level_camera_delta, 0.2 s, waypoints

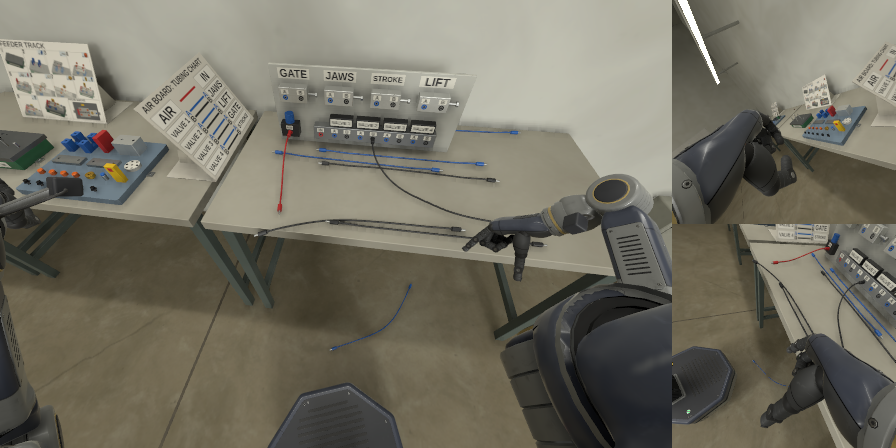R 353 526 304, -17 91 -37, -66 17 73, 72, tips 15 -12 123, 15 105 124, 6 43 74, -10 40 66, -21 39 60. L -497 306 278, -41 82 40, 59 57 -56, 9, tips 18 -30 106, 18 -64 108, 7 -43 75, -10 -40 66, -22 -39 60. Base. Head -12 52. Camera 1508, 0 79 61, 100 0 0

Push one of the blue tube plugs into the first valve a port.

R485505500500500500492t500508502i500486502m500500500r500500500l500500500 L500500500500500500501t500500500i500500500r500500500l500501499 B499501500 E501500
